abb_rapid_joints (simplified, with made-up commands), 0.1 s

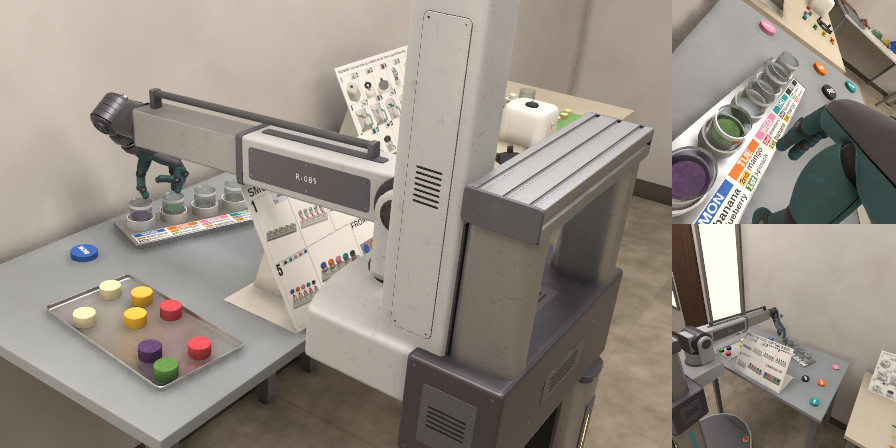R joints -2 87 252 -36 -99 107, 763 -90 127, 0 -1 -100, -30 -95 1, 58, tips 15 11 122, 24 84 123, 6 84 122, -8 31 79, -18 32 71. Torso joints 711. Base. Camera -549 1120 914, 51 -74 -44, -80 -59 6
MoveAbsJ [-1.6,87.3,252.5,-35.5,-99.0,107.0], v10, fine, tool0;
g_MoveTo 58.2;
Set_thumb [15.1,10.8,122.0];
Set_index [23.9,84.0,123.0];
Set_middle [6.3,84.1,122.4];
Set_ring [-8.4,31.2,78.6];
Set_little [-18.3,32.3,70.6];
Set_torso [710.8];
Set_base [0.0,0.0,0.0];

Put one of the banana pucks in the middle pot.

MoveAbsJ [-5.3,87.4,234.2,-34.6,-101.1,109.7], v800, fine, tool0;
g_MoveTo 58.4;
Set_thumb [15.1,10.7,122.0];
Set_index [23.9,84.2,123.0];
Set_middle [6.3,84.3,122.5];
Set_ring [-8.4,31.1,78.4];
Set_little [-18.0,32.5,71.1];
Set_base [0.0,0.1,0.0];
